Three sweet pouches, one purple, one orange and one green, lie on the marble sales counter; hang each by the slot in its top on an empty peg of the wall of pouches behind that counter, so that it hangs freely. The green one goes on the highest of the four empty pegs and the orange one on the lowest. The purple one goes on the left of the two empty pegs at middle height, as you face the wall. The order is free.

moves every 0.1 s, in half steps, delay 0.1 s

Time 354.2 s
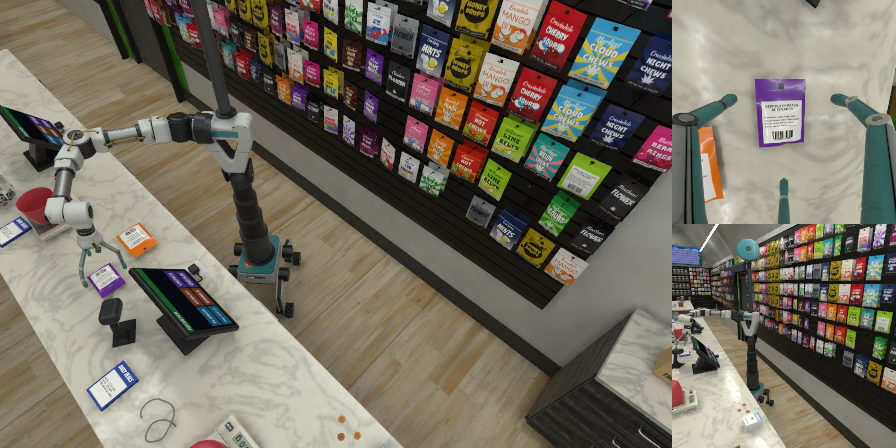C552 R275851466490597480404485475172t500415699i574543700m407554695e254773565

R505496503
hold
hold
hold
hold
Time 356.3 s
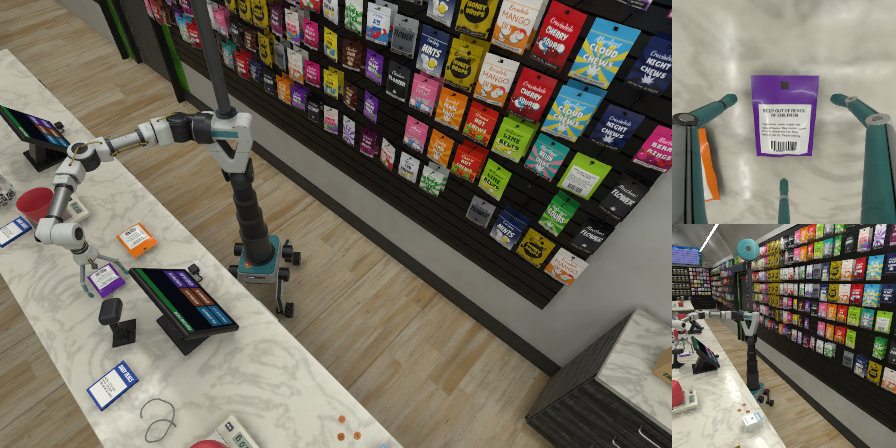C552 R274865465500600500404500472172t500415699i574543700m407554695e261778552

hold
hold
hold
Rt500504500i497498500m506496503
Rt500508502i493496502m505497502
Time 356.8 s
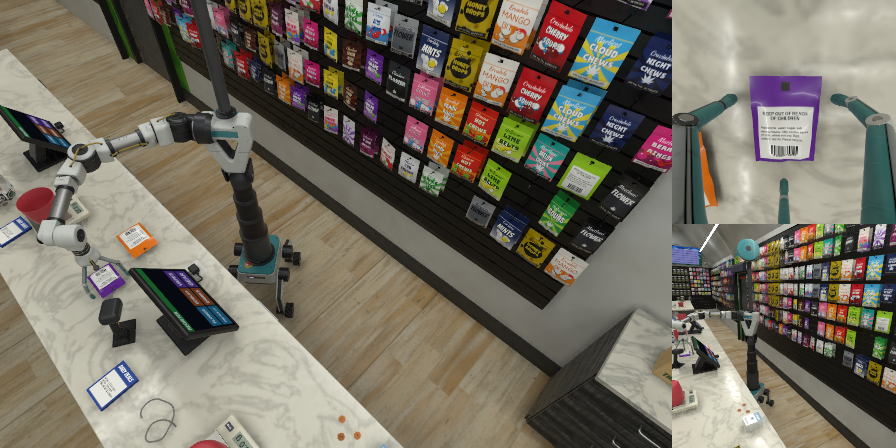C552 R274866465500600500404500472172t500415699i573542700m407554695e261779552

Rt500508502i493496502m507496504
Rt500508501i493496501m507496503
Rt500508501i493496501m507496503
Rt500508501i493496501m507496503
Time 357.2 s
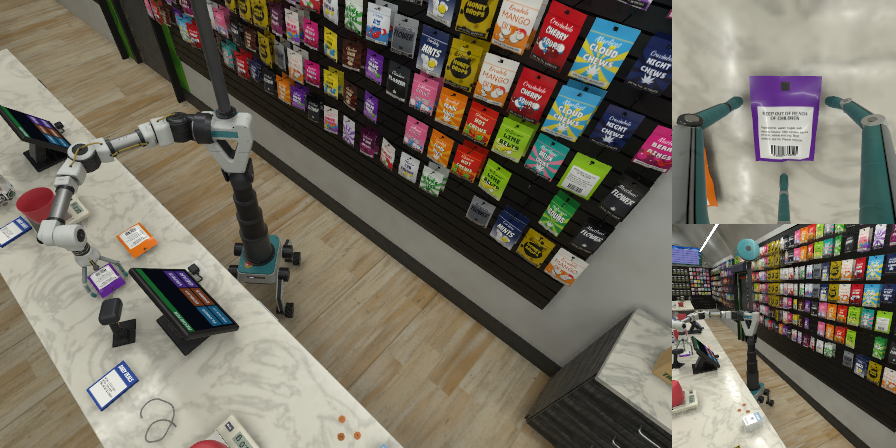C552 R274866465500600500404500472150t500426701i564537701m416548700e261779552

Rt500508501i493496501m507496503
Rt500508501i493496501m507496503
Rt500508501i493496501m507496503
Rt500508500i493496500m507496502
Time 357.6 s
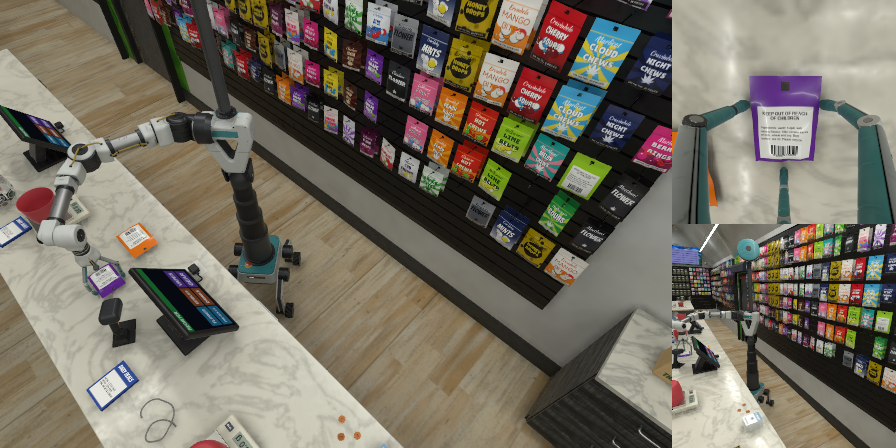C552 R274866465500600500404500472131t500437703i556533703m425543703e261779552

Rt500508500i493495500m507496502
Rm507496502
Rt500505501i495493501m507496502
R502498502i496493501m507496502
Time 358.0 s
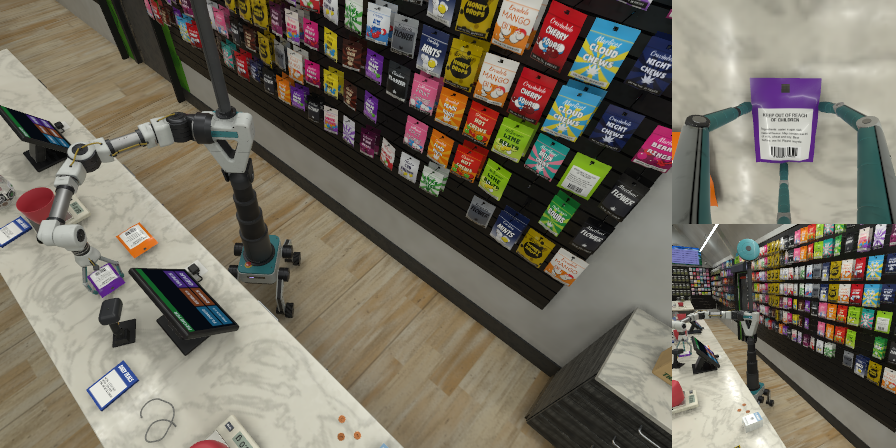C552 R274866465500600500404500472121t500440703i554533702m432539706e261779552

R503486504m505498501
R501464506m502499500
R507432515498498498500
R519400527495500497500
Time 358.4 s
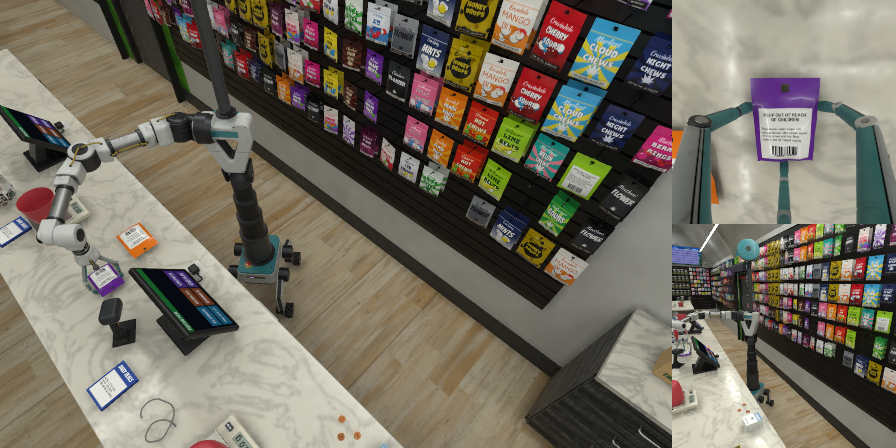C552 R274863465499600500404500472118t500441703i554532703m436537706e260777553

R544386551493500493500m501499500e471464554
R570386573490502490500
R596402592487502486500
R615422605485502484500m502499500
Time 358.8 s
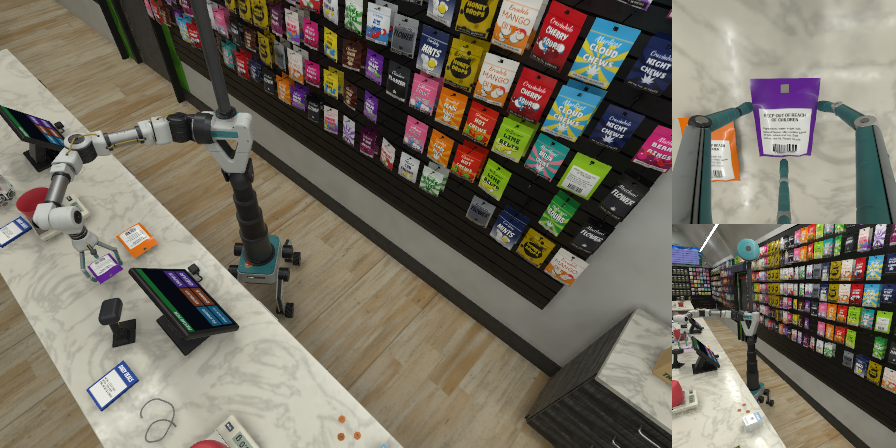C552 R281845473503600495404502472117t500441703i554531703m436537706e255772565

R628440611483502483500i495496500m504498501
R633452614482502481500
R636458613480502479500
R636460613480502477500
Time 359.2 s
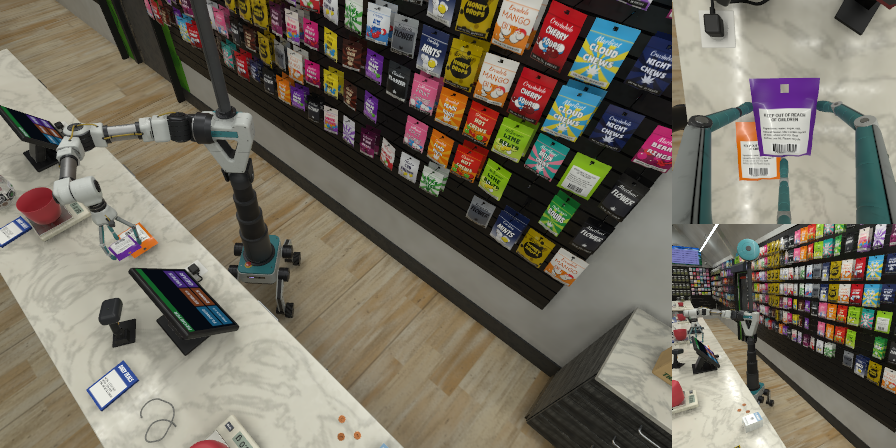C552 R303835490512598484404508473116t500441703i553530703m437537706e248774580

R638458609479502475500
R638452599477502474500
R638440564475502474500e494496534
R637426518475502474500
